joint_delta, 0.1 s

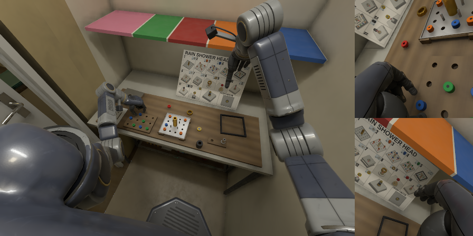R joints -7 76 -36 71 19 -107 40, 592 17 372, 0 0 -100, 100 0 0, 96, tips 15 -12 123, 21 106 124, 4 106 125, -13 107 122, -28 104 102. L joints 48 39 -9 56 42 -88 -79, 503 448 47, 0 0 -100, -77 64 0, 19, tips 15 -23 124, 15 -71 126, 6 -44 74, -10 -40 66, -21 -39 59. Torso joints 655. Camera 103 31 689, 56 23 -80, 39 -92 0

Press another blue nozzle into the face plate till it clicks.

L499498500496500506497499t500500500i500500500m500500500r500500500l501500500
